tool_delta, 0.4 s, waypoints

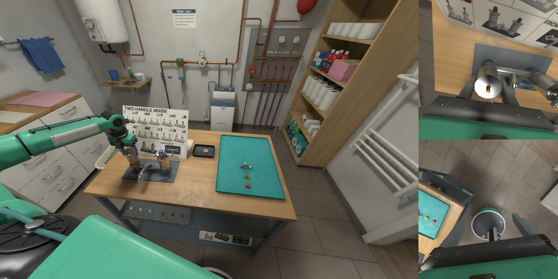R 522 340 114, 0 100 0, 57 0 -82, 110. L -414 530 509, 0 100 0, 100 0 -8, 54. Base. Camera 1482, 0 65 76, 100 0 0

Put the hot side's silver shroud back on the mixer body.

R500500500 L502500514500500501494
